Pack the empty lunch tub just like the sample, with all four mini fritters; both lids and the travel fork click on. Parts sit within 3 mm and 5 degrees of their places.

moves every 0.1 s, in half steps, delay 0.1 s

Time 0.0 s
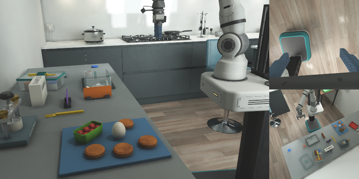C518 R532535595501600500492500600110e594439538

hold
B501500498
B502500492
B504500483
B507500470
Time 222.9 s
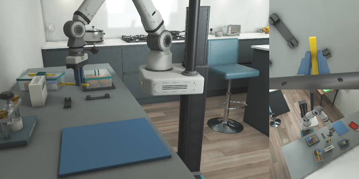C518 R438573490499600500474500404012e490454535

R508480572502538500500
R510488578502538500500
R509494584500538500500
R511498590500538500500
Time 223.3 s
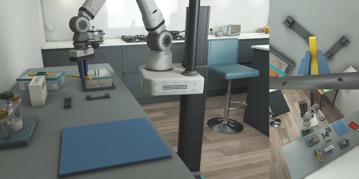C518 R439570505500600500448500414012e494448544

R511500592500538498500
R509500592501538498500
R509500590502538500500
R509500590502538500500
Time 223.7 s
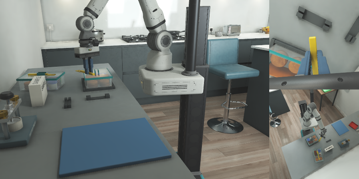C518 R441570524500600499427500432012e497444554

R511500592502538500500
R510498594500538500500
R510498594500538500500
R511500590502536500500
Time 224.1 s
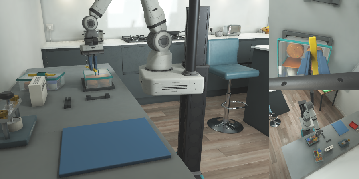C518 R443570544500600499411500455012e501441562

R508508572502530500500
R506514552502522500500
R502522528502512500500
R500524510
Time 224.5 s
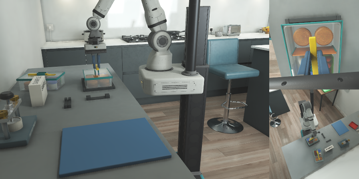C518 R445572557501600499404500473012e503440568

R500518500
hold
hold
hold
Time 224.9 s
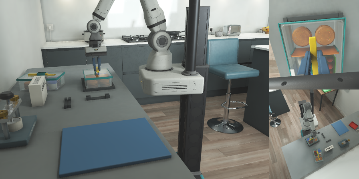C518 R445575558501600500404501473012e500441567

hold
hold
hold
R500502502
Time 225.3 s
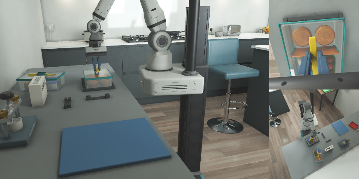C518 R445575558501600500404501473012e500441567

hold
R500504500
R500504500500500502500
hold
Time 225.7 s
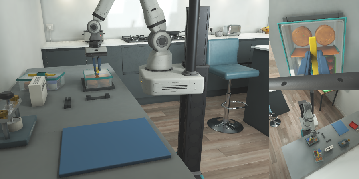C518 R445575558500600500404500473012e499442567

R500502500
R500504500
hold
R500504500
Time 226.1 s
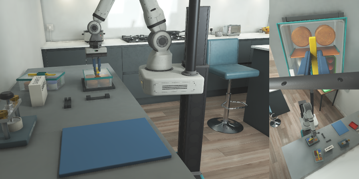C518 R445576558500600500404500473012e499442567

R500504500
R500504500
R500504500
hold
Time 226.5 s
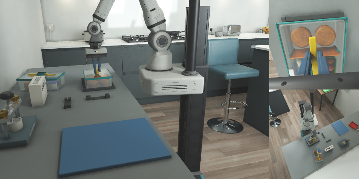C518 R445577558500600500404500473012e498442567

R500504500
hold
R500504500
R500504500
